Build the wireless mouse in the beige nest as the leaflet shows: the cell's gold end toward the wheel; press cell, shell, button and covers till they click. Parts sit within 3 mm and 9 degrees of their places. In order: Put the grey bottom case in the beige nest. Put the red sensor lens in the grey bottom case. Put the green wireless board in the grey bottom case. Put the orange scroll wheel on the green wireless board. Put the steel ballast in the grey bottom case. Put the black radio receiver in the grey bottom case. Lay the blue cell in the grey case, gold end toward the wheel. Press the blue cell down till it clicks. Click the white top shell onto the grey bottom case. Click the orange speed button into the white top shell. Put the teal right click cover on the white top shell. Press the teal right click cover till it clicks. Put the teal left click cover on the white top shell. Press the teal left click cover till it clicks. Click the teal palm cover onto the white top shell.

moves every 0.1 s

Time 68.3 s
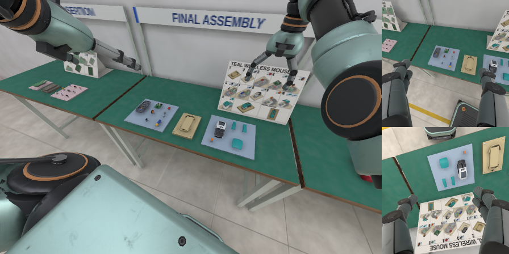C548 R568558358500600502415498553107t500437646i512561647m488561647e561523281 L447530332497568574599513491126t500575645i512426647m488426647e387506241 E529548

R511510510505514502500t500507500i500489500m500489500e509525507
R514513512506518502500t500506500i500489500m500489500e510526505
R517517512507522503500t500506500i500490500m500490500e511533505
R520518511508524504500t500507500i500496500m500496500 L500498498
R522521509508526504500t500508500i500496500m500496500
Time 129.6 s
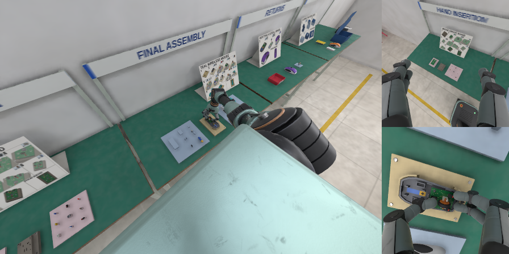C556 R535693400488599491417495555028t500477630i512522631m488522631e553605333 L387528217430568522541514590126t500575645i512426647m488426647e451504130 E458556

hold
R501493499
R501487499
R500482499
R500481498
R500484499
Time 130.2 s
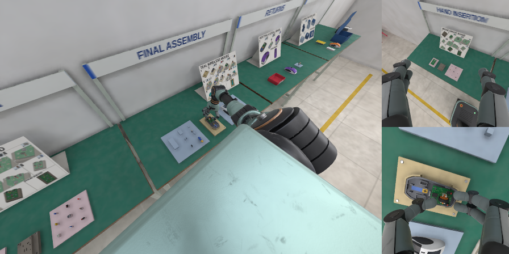C556 R535687400489599491417495555028t500477630i512522631m488522631e558605331 L387528217430568522541514590126t500575645i512426647m488426647e451504130 E458556

R501489499
R500494499
hold
hold
hold
Rt500498502i500502502m500502502
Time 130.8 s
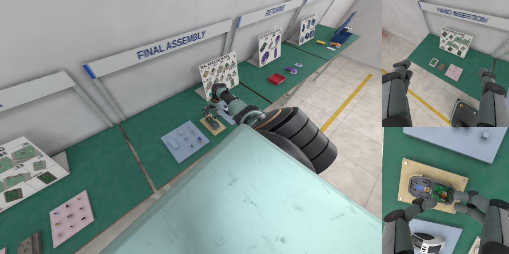C556 R535684400488599491417495555028t500477630i512522631m488522631e560605331 L387528217430568522541514590126t500575645i512426647m488426647e451504130 E458556

Rt500488511i500513511m500513511
Rt500471517i500532517m500531517
Rt500456514i500540514m500540514
Rt500462506i500535506m500535506
hold
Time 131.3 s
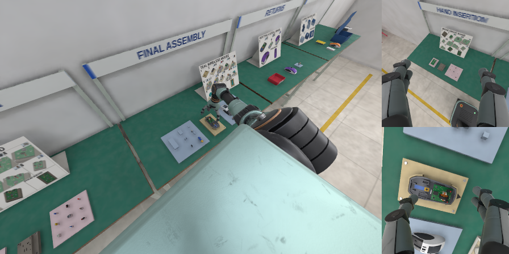C556 R535684400488599491417495555108t500436648i512561648m488561648e560605331 L387528217430568522541514590126t500575645i512426647m488426647e451504130 E458556

Rt500489498i500513498m500513498
Rm500507499
hold
R500499499t500502500i500498500m500498500
R495499495500506499500t500511500i500489500m500488500
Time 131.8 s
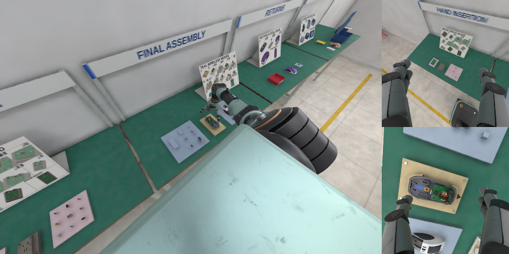C556 R535685400488599491417495555126t500426646i512573647m488573647e560605331 L387528217430568522541514590126t500575645i512426647m488426647e451504130 E458556

R488499491500513497500t500512500i500488500
R481500486501519496500t500511499i500489499m500489499
R476499484501524495500t500508499i500490499m500489499
R475499483501526495500t500506500i500489500m500489500
R474499483501526495500t500506500i500488500m500488500
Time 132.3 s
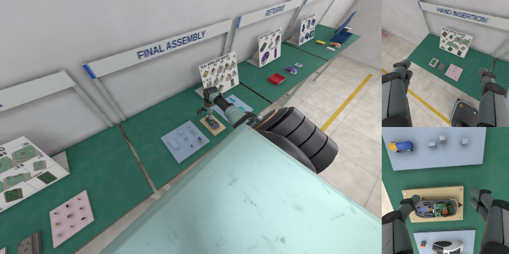C556 R524685393494600496446500584094t500442646i512553647m488553646e560610325 L387528217430568522541514590126t500575645i512426647m488426647e451504130 E458556

R474500482501526495500t500506500i500487500m500487500
R475500483501526495500t500507500i500488500m500488500
R475500483501526494500t500508500i500488500m500488500
R474500483501527494500t500509500i500488500m500488500
R474500483502526495500t500509500i500488500m500488500
